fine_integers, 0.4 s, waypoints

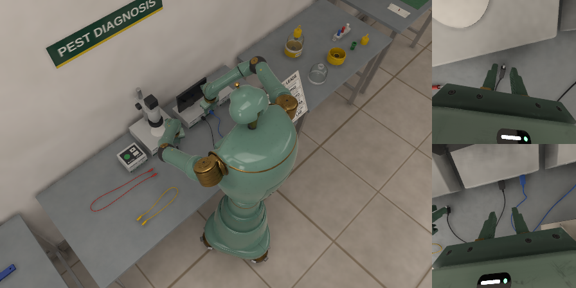R 484 -163 172, 11 0 -99, 1 -100 0, 34. L 509 85 55, 9 -5 -99, -44 -90 0, 28. Base. Camera -465 669 1854, 38 -36 -85, -68 -73 0
48409,-16329,17173,-31342,-103,-1714,3426,50871,8525,5505,30332,-7012,1546,2760,0,0,0

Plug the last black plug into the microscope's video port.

48435,-16344,17211,-31338,-101,-1710,3426,51310,8115,2105,30335,-7007,1565,2760,3,68,0
